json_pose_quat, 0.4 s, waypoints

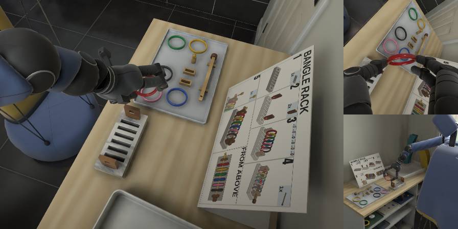R 721 -118 140, 21 59 -78, 73 44 52, 63, tips 0 -44 174, 15 46 176, -15 38 174. Base. Camera 900 -469 678, -13 48 -86, 93 36 6
{"arm": {"position": [0.721, -0.118, 0.140], "rotation": [0.039, -0.415, -0.848, -0.326], "gripper": 0.063, "thumb": [0.000, -0.044, 0.174], "index": [0.015, 0.046, 0.176], "middle": [-0.015, 0.038, 0.174]}, "base": [0.000, 0.000, 0.000]}

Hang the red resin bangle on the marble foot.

{"arm": {"position": [0.707, -0.158, 0.147], "rotation": [0.143, -0.577, -0.747, -0.299], "gripper": 0.048, "thumb": [0.000, -0.038, 0.172], "index": [0.015, 0.038, 0.175]}}
